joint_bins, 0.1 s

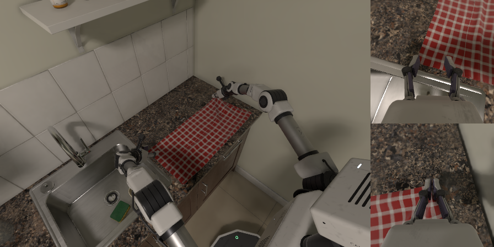R joints 108 31 48 21 -18 -41, 789 -592 952, 67 -12 -73, -18 -98 0, 4. L joints 108 -9 50 61 -54 76, 755 1 980, 18 -71 -68, -97 -25 0, 58. Torso joints 675. Camera 232 249 1835, 46 -45 -76, -72 -69 -3

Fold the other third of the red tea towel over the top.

128 128 128 128 128 128 14 121 128 116 125 128 135 154 128
